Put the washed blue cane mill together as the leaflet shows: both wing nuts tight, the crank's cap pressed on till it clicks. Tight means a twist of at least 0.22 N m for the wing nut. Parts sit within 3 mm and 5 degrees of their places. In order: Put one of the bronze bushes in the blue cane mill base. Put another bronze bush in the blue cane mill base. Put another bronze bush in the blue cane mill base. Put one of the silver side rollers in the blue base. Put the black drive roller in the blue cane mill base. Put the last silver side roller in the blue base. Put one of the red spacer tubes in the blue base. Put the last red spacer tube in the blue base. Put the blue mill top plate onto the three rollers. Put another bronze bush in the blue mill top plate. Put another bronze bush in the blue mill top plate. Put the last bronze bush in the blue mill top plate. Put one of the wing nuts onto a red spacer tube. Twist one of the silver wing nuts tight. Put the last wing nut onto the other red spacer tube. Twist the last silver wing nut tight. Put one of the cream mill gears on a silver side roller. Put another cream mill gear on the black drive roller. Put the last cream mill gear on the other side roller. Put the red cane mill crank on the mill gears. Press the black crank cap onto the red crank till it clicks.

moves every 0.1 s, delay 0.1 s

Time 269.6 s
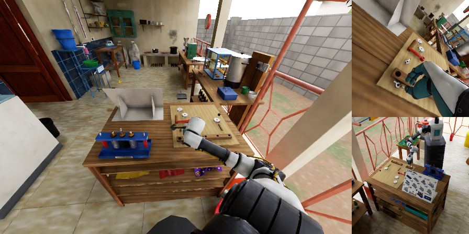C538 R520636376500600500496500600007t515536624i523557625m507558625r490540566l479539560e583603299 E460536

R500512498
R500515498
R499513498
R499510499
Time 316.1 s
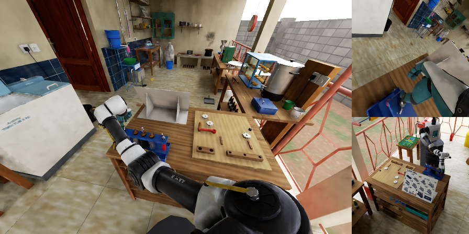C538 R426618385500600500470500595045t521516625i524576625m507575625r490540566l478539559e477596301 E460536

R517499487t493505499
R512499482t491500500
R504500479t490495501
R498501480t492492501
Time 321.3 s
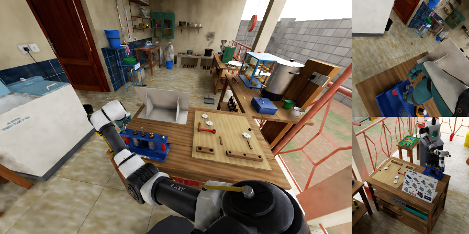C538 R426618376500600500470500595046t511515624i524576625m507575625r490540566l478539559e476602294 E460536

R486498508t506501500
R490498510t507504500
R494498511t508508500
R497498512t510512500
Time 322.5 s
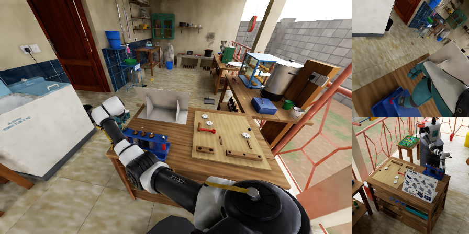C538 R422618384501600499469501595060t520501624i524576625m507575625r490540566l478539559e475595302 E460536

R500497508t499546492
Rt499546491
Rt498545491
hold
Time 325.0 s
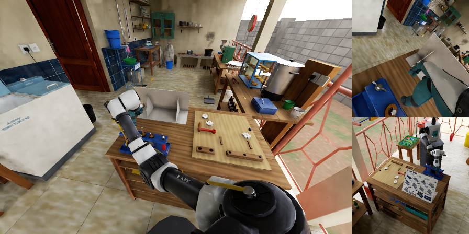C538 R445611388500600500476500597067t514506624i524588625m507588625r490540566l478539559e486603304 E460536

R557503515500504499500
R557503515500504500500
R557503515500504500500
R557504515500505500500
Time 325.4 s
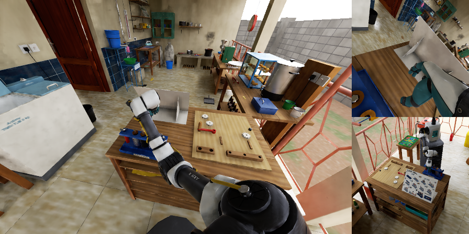C538 R468613394500600500482500598068t515505624i524588625m507588625r490540566l478539559e502609311 E460536

R557504515500505500500
R557504515500505500500
R557503515500504500500
R557504515500504500500
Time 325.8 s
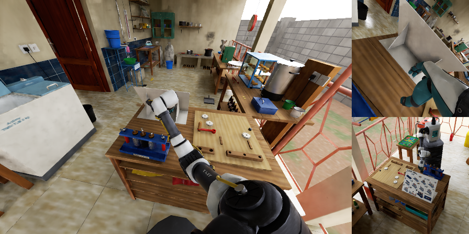C538 R490615400500600500488500599068t515505624i524588625m507588625r490540566l478539559e523611316 E460536

R557504515500504500500
R557504515500505500500
R557504515500505500500
R557504515500504500500
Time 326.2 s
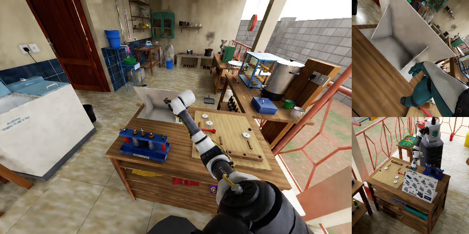C538 R513618407500600500494500600068t515505624i524588625m507588625r490540566l478539559e547606318 E460536

R557505515500504500500
R557505515501504500500
R556506515501504500500
R556507515501503500500
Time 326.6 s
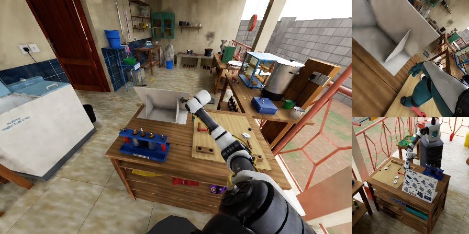C538 R535621413500600500500500600068t515505624i524588625m507588625r490540566l478539559e566597318 E460536

R553514515500503500500
R550521516500503499500
R545529516500504500500
R540532516501505500500
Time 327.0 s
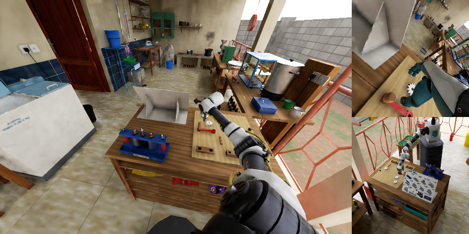C538 R557627420500600499504501600068t515505624i524588625m507588625r490540566l478539559e574590317 E460536

R533529512501505499500
R524523508501504499500
R512512504501503499500
R504504500
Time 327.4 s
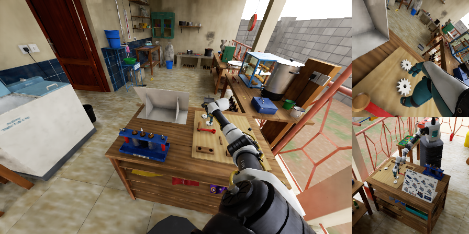C538 R571639425500600500510500599068t515505624i524588625m507588625r490540566l478539559e568592320 E460536

hold
hold
hold
hold
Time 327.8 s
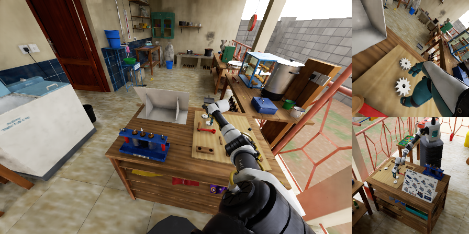C538 R572640426500600500512500599068t515505624i524588625m507588625r490540566l478539559e567592320 E460536

hold
R499498497
hold
R499497497
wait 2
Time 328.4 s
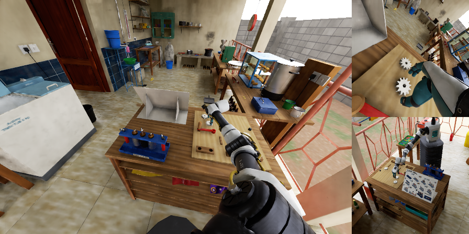C538 R572640426500600500512500599068t515505624i524588625m507588625r490540566l478539559e568592320 E460536

hold
R500503499
R500509500
R499512499
R500511499500500500500
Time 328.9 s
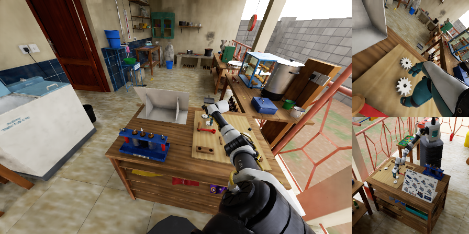C538 R572642426500600500512500599068t515505624i524588625m507588625r490540566l478539559e566593321 E460536

R500510498
R499508498
R499504497
hold
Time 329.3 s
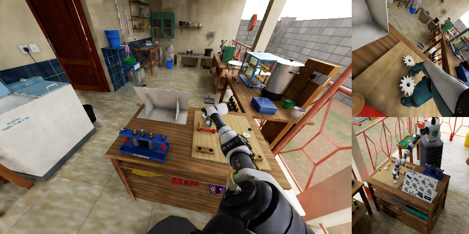C538 R572647426500600500511500599068t515505624i524588625m507588625r490540566l478539559e563594321 E460536

hold
Rt500505500i500494500m500495500
R500498498
Rt500505500i500494500m500495500
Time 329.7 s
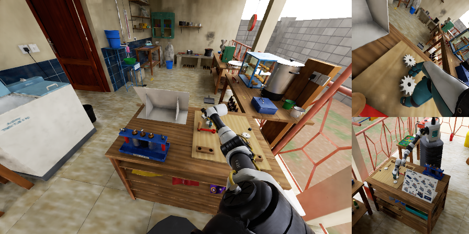C538 R572648426500600500512500599067t515506624i524587625m507587625r490540566l478539559e563595321 E460536

Rt500504500i500495500m500495500
Rt500504500i500495500m500495500
Rt500504500i500495500m500495500
Rt500504500i500495500m500495500
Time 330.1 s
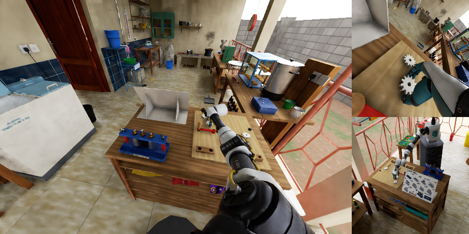C538 R572648426500600500512500599054t515512624i524580625m507580625r490540566l478539559e563594321 E460536

Rt500499500i500495500m500495500
Rt500502500i500499500m500499500
Rt501510499i500498500m500498499r500501498l501501499
Rt501518498i500496500m499496499r500500497l501500497
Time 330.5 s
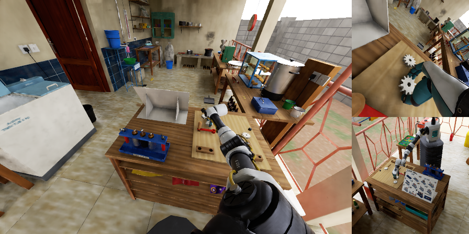C538 R572648426500600500512500599050t515511625i524576625m507576625r490540566l478539559e563594321 E460536

Rt501519497i499493499m499493498
Rt501518497i499490498m499490498r500500497l501500497
Ri499489498r500500497l501500497
R500496498r500500497
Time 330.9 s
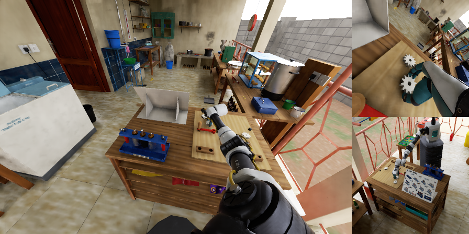C538 R572648426500600500512500599047t515515624i523577625m506577625r490540563l479539557e563594321 E460536

R500493498r500500497l500500498
R497485496
R491475493500499500500r500501497l500501498
R483465489500498500500
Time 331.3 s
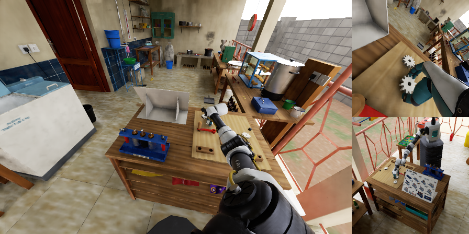C538 R571646426500600500512500599047t515515624i523576625m506576625r490540560l479539554e564594321 E460536

R474458484500498501500
R467457480500497501500t501518497m500491498r500501498l500501499
R462459477500497500500
R458466474499496500500
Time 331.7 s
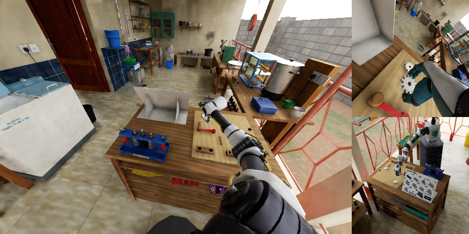C538 R562632421500600501509499600047t515515624i523576625m506576625r490541557l479540552e575591317 E460536

R455473472499496501500r499502499l500501499
R453480470499496501500
R452484469500497500500
R451487468500498500500
